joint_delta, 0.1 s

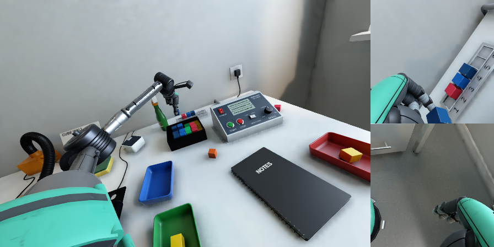R joints 51 109 -111 140 -17 -32 97, 168 -341 517, -33 0 -94, 94 0 -33, 96, tips 15 -12 123, 21 106 124, 4 106 125, -13 107 122, -28 104 102. L joints 101 78 -66 79 51 -78 38, 595 626 846, -8 20 -98, -75 -66 -7, 11, tips 15 -28 124, 15 -64 125, 7 -45 63, -10 -42 56, -22 -42 51. Torso joints 77. Base. Head 48 15. Camera 233 69 1117, 50 72 -48, 69 -67 -28

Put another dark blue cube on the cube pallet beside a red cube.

R500499501499501500499500t500500500 L504440496406454490525489t501487496i502511497m500500500r499500501l500500500 B500500500 E500501
